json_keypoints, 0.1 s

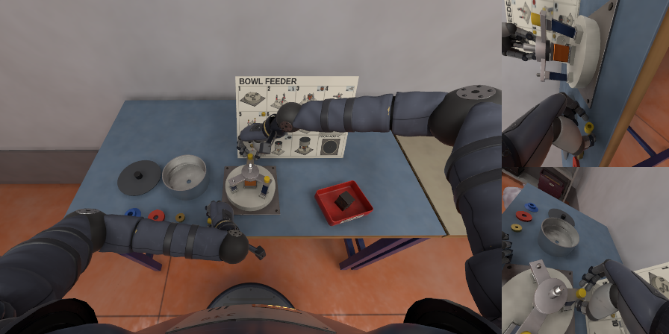R 561 0 126, -1 1 -100, 49 87 1, 22, tips 16 28 125, 23 65 125, 6 64 125, -10 42 57, -22 41 51. L 378 125 16, 13 61 -78, -98 21 0, 15, tips 15 -25 124, 16 -67 125, 7 -44 69, -10 -41 61, -22 -40 55. Base. Head 0 55. Camera 122 0 680, 57 0 -82, 0 -100 0
{"right": {"points": [562.0, -0.8, 245.7, 551.0, -18.1, 125.6, 571.7, 18.8, 125.8], "thumb": [15.6, 27.5, 124.6], "index": [23.4, 65.5, 125.3], "middle": [5.7, 64.3, 124.9], "ring": [-9.6, 41.9, 56.7], "little": [-22.0, 41.4, 51.0]}, "left": {"points": [362.0, 51.6, 109.5, 360.8, 128.3, 15.6, 394.9, 120.9, 15.6], "thumb": [15.1, -25.2, 124.4], "index": [15.8, -66.5, 125.1], "middle": [6.9, -43.6, 68.7], "ring": [-10.1, -41.4, 61.0], "little": [-21.7, -40.1, 55.2]}, "base": [0.0, 0.0, 0.000], "head": [-0.001, 0.959]}

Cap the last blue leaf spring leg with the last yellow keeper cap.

{"right": {"points": [561.6, -0.9, 252.4, 548.6, -21.8, 132.3, 573.5, 22.2, 132.6], "thumb": [15.6, 24.2, 124.5], "index": [23.3, 69.2, 125.3], "middle": [5.7, 69.9, 124.9], "ring": [-9.7, 40.3, 61.7], "little": [-21.4, 39.8, 55.0]}, "left": {"points": [364.2, 62.5, 117.5, 358.5, 130.4, 16.8, 397.0, 122.0, 16.6], "thumb": [15.2, -22.5, 124.3], "index": [14.8, -70.9, 125.2], "middle": [6.4, -43.7, 71.5], "ring": [-10.1, -40.0, 63.6], "little": [-21.7, -40.2, 57.2]}, "base": [-0.1, 0.0, 0.000]}
